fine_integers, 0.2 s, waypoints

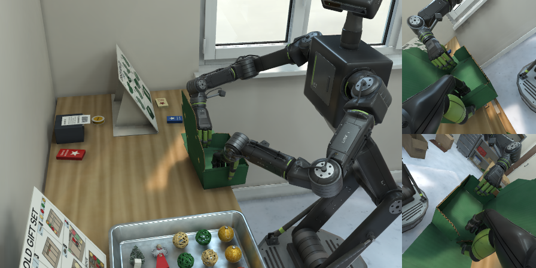R 485 -150 851, 4 0 -100, -6 100 -1, 31, tips 15 23 124, 21 69 126, 4 70 125, -13 70 121, -27 72 109. L 439 77 846, 0 -2 -100, -7 100 -2, 15, tips 15 -34 123, 21 -64 125, 5 -65 125, -12 -64 121, -28 -63 109. Base. Camera 806 1357 1791, -17 -85 -51, -98 19 2
48468,-15044,85103,-1008,31017,-95,3118,1547,2333,12388,2127,6947,12570,426,6955,12502,-1270,7022,12137,-2741,7202,10932,43946,7733,84627,-1093,31362,-295,1522,1546,-3417,12260,2053,-6406,12465,456,-6472,12471,-1218,-6411,12056,-2772,-6322,10909,0,0,0

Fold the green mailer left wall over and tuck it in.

47081,-16325,85255,-1024,30905,-50,3115,1537,2355,12386,2125,6941,12572,430,6923,12530,-1274,7028,12134,-2747,7219,10933,43965,7679,84413,-1100,31371,-417,130,1846,-5514,11460,2006,-4947,11959,434,-5829,12193,-1199,-6135,11969,-2771,-6366,10911,-31,0,0
